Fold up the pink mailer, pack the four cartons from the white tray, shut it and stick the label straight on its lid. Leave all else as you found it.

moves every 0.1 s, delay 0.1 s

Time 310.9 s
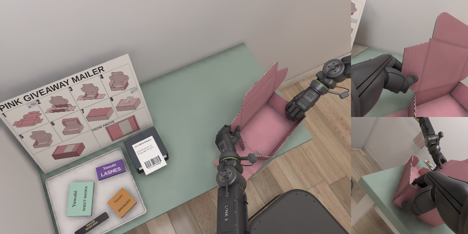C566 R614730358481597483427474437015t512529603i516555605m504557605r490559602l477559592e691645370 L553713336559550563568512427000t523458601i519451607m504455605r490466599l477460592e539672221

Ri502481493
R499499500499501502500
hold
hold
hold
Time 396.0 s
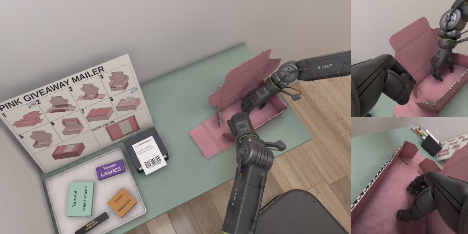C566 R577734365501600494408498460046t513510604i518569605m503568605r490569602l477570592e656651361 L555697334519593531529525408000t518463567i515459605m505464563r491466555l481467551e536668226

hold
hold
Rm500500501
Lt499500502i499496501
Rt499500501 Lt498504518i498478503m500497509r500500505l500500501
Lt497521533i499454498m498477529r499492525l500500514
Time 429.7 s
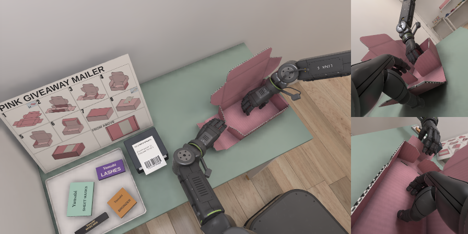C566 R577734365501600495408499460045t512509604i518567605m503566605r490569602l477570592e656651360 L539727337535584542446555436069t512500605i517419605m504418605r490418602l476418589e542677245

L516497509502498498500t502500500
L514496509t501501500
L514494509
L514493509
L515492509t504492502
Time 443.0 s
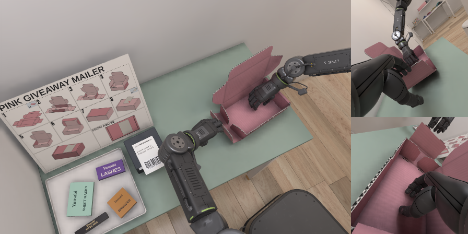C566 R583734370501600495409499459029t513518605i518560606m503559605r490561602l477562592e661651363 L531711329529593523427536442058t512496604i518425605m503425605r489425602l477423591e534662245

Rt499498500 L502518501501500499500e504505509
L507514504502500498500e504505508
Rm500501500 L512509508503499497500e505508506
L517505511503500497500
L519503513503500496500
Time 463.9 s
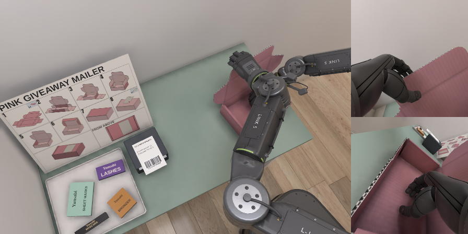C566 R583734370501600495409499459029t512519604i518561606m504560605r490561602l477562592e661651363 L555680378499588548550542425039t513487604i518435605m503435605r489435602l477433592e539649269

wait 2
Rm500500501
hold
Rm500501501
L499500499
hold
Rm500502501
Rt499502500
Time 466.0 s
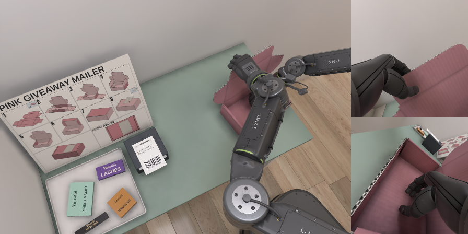C566 R583734370501600495409499459029t513519604i518561606m504560605r490561602l477562592e661651363 L555681378499588548550542425015t513476605i518450606m503446605r489450602l477444592e539650268

Rm499504501 Lt499495500i500506500m500505500r500506500l500506500
Lt499495500i500506499m500505500r500505500l500506500
Lt499500500i500502499m500505500l500506500
L500501500t500500499m500505500l500505500
Lm500505500
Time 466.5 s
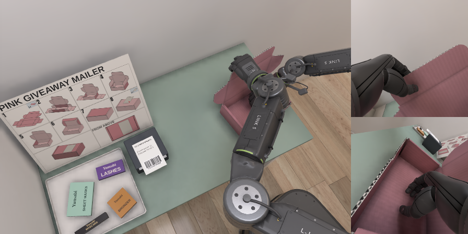C566 R583734370501600495409499459029t512519604i518561606m503560605r490561602l477562592e661651363 L555681378499588548550542425006t513473605i518456606m503454605r489458603l476454592e539650268

Lt500492498i499504499m500500499r500503500l500504499
Rt500500501m500504501 Lt501482495i499509497m500501498
Lt503474490i499514494m500503497
Lt503473488i499514493m500504498r500501499l501502500
Rt500499500 Lr501504498l502502499
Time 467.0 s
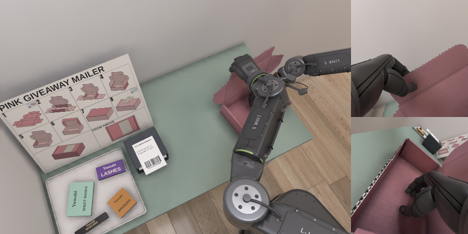C566 R583734370501600495409499459030t512519605i518561606m503562605r490561602l477562592e661651363 L555681378499588548550542424000t513470604i516458605m503458603r489460603l476457592e539650268

R501506499m501501501 L500500499501499501500r501505497l502503499
L505501493505498506500e500506497
L511502485509496513500e500512494
Rm500501501 L515503479512495517500e500518491
Rm500500501 L516504478513494518500e502521493
L514506482513494517500t502476489m501503498e505522497
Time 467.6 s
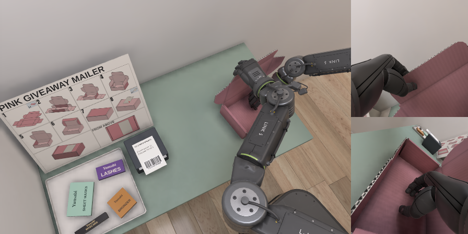C566 R583734370500600495409498459030t513518604i518561606m504562605r490561602l477562592e661651363 L558681374487583554547554430000t513469604i516458604m503458603r489460603l475457592e538652266

L511508486513493516500e507522500
Rm500500501 L509509488512493515500
L509510489512493514500t501477489r502506497l504505498e511527501
Rm500499501 L508511489512493514500e513532499
L507513491512493514500e516536498
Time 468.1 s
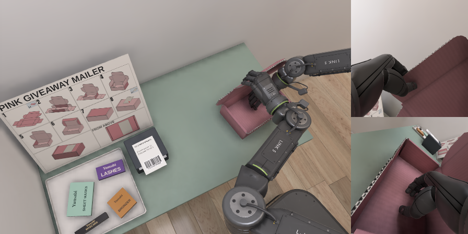C566 R583734370500600495409498459030t513518604i518561606m504562605r490561602l477562592e661651363 L562683367465566567537575445000t513468604i516458605m504457603r488458603l474456593e541661265

L502514497513494512500t500478490m500505498r502508496l506506497e517535498
Rt499500501 L497515504514496511500e518533498
Rt499500500m500499500 L493517509516497511500t500480492r502510495e520532499
Rt499500500 L491519511516498511500e522530501
Rm500498500 L493517508512499508500t503477489m500505498r502506497l501502499
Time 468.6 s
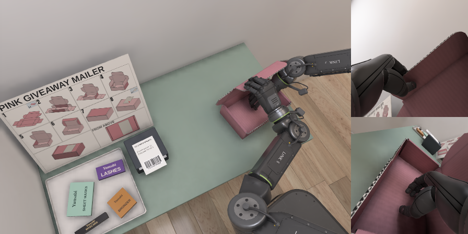C566 R583734370500600495409498459030t512519605i518561606m503561606r490561602l477562592e661651363 L563685366450543576524590464000t513467603i516457605m504456604r488457604l476455592e547675264

Li501514494m500504498l498499500
Ll497497501
Lr503508497l501500500
Rm500498500
L498506500500499500500
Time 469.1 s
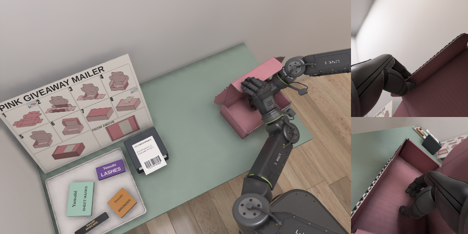C566 R583734370500600495409498459030t512518604i518561606m503561605r490561602l477562592e661651363 L561688369447530579516595475000t513466603i515456605m503456604r488456604l476456592e551680264

Rm500497500 L497511502506499503500e510511501
Rt500500501 L496517504512499507500e519519504
L495521505514500509500e525522506
L495522505512500508500e525520507
Rt500499500 L496519504507500505500e518514505
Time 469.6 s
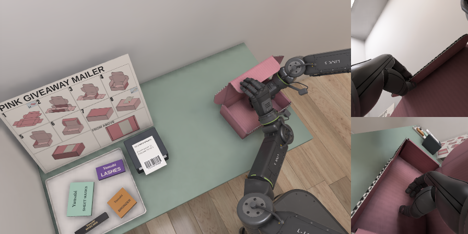C566 R583734370500600495409498459028t512519605i518561606m503559605r490561602l477562592e661651363 L560690370445516582509599486000t513466603i515456606m503455604r489455605l478457591e556685265

Rm500501500
Rt501498500m500502500
hold
Rt501498500
Rt501497500m500502500 Lt502484493i502516494m501507497r501508497
L499504500t501494498i501505499m500503499r500503499
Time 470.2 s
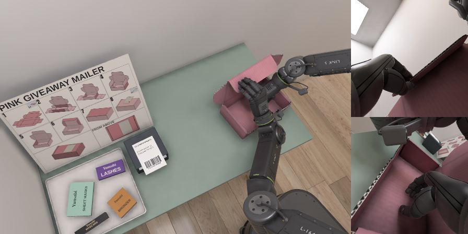C566 R583734370501600495409498459028t512520604i518561606m503559605r490561602l477562592e661651363 L560693371444506583503600494000t513465603i515453606m503451606r488453606l478457591e560688267

Rt501497501m500503501 L500500499t500501500i498500500m500499500r501500500l500499500e501504494
L503495496t499501500i497500499r501499500e501507489
L505491492t499502500i499499500m500498500r501499499l499498500e502510485
Rt500498501 L506488489t500503500i499499499m500498500r500498499l500498500e502511484
Rm500503501 L507487487t500506501i499494499m500495500r501494499l500494500e503511483
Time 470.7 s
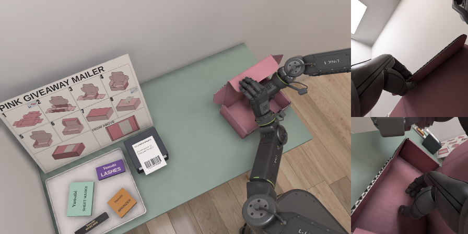C566 R583734370501600495409498459029t513519604i518560606m504560605r490561602l477562592e661651363 L561691370444509583504600493004t513466603i515450607m503450606r489450606l477455592e560690264

L510486484t500513501i500489499m500491500r501488498l500483500e503512481
L513485480t500517501i502485499m500486499r501485498l500481499e501510481
L516484477t499517500i502486499m500487499r501490498l501482499
L515484478r500492498l500490499
Rt499498501m499503501 L511489485t500506500i501497500l499496500
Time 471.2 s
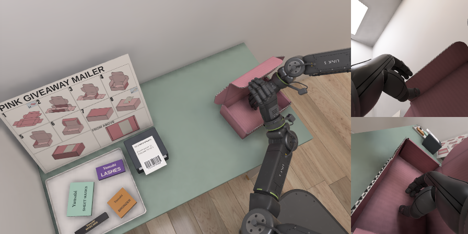C566 R583734370501600495409499459029t513519604i518560606m504560605r490561602l477562592e661651363 L565686363444509583505600492031t513481604i516437606m503437605r490437603l478436592e560694255

hold
Lr500499500
Rm500502501
hold
Rt500497500
Rm500501501
R503503499t500492500i500505500m500507501r500505500l500505500 L496498494497499497500t500505500i500494500m500495500r500495500l500495500
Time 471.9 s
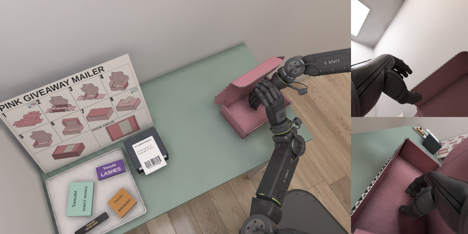C566 R583734370501600495409499459030t513519605i518560606m503561605r490561602l477562592e661651363 L568682359444509583505600492046t513490604i517432605m503431605r490431602l477429591e560695253

R505499500t500489501i500506500m501510501r500506500l500506500 L488493482491498492500t500511500i500489500m500489500r500489500l500490498
R506494501t500488500m501511500 L481490472486497488500t500516500i500484500m500485500r500485500l500488496
R506490502t500489500m501509500 L479488466484497486500t500517498i501484498m500483499r500486500l500488494
R506485499t500498500m500502500 L480489464483496485500m500488499r500491499l500492496
R509482494t500504500m500497500 L479491464483496485500t500506498i500496498r500493499l499495497
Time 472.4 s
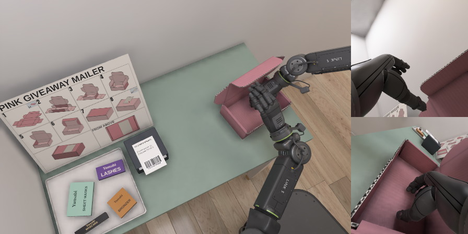C566 R585732371500600495409498459050t513507605i518566606m504572605r490567602l477568592e663649364 L561680349445531577520595476081t513508604i518413605m503413605r490413602l477414587e556694244

R511480490m499495500 L478494466483496485500e489491472
R512480487 L477498467483496486500e493494472
R511478488 L476502468483496486500l500498499e498498473
R509474492 L474505468482496486500e498497476
R508470496 L473506470482496485500
